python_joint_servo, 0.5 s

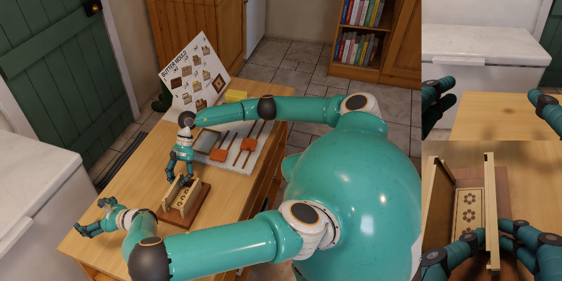R joints 82 21 -55 59 -86 71 -146, 544 95 885, -11 57 -81, 98 19 0, 10, tips 0 -13 145, 12 14 146, -12 14 146. L joints 109 81 -125 108 -1 -47 -143, 638 396 988, 92 16 -35, 17 -99 0, 86, tips 0 52 145, 12 -51 147, -12 -51 147. Torso joints 464. Base. Camera -61 648 1855, 44 -57 -69, -83 -56 -7
right.servo_j([1.432, 0.372, -0.958, 1.024, -1.493, 1.247, -2.551])
right.gripper.move(0.010)
right.move_thumb(0.000, -0.013, 0.145)
right.move_index(0.012, 0.014, 0.146)
right.move_middle(-0.012, 0.014, 0.146)
left.servo_j([1.911, 1.407, -2.188, 1.892, -0.024, -0.827, -2.503])
left.gripper.move(0.086)
left.move_thumb(0.000, 0.052, 0.145)
left.move_index(0.012, -0.051, 0.147)
left.move_middle(-0.012, -0.051, 0.147)
torso.move(0.464)
base.move(0.000, 0.000, 0.000)

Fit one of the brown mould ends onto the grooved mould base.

right.servo_j([1.440, 0.464, -0.944, 1.184, -1.502, 1.251, -2.410])
right.gripper.move(0.027)
right.move_thumb(0.000, -0.022, 0.145)
right.move_index(0.012, 0.022, 0.146)
right.move_middle(-0.012, 0.021, 0.146)
left.servo_j([1.913, 1.408, -2.188, 1.894, -0.023, -0.829, -2.504])
